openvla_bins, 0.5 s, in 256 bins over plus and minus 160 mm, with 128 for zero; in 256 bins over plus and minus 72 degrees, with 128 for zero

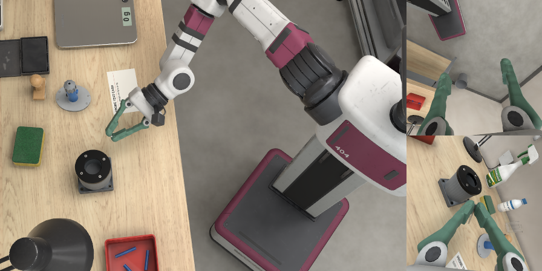R -218 -5 1320, -76 65 10, -62 -66 -41, 3. L 475 350 1098, -11 35 93, 79 60 -13, 100. Camera 1354, 11 -35 -93

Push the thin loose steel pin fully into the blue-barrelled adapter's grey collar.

103 96 120 104 138 153 0 128 128 128 128 128 128 255
